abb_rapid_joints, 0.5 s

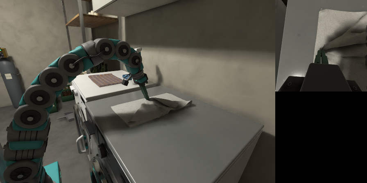R joints 7 7 -2 11 4 30 -1, 641 -33 870, 41 -2 -91, -5 -100 0, 2. Torso joints 214. Camera 233 -537 1155, 53 77 -37, 83 -56 2
MoveAbsJ [6.6,6.5,-1.6,11.5,3.7,30.0,-1.1], vmax, fine, tool0;
g_MoveTo 1.8;
Set_torso [214.0];

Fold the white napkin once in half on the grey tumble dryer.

MoveAbsJ [6.6,6.5,-1.6,11.4,3.7,30.1,-1.1], vmax, fine, tool0;
g_MoveTo 19.8;
